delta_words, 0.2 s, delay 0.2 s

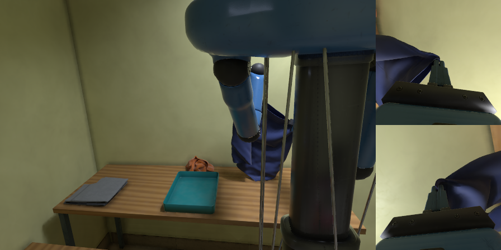R 575 368 1276, 19 20 96, -40 91 -12, 4. L 329 145 1362, -2 39 92, 25 -89 38, 1. Base. Camera 746, -2 25 97, 100 7 0

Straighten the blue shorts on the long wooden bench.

R right 3 up 4 tipaway 0 open 2 L left 1 up 1 tipaway 0 close 1 B500500500
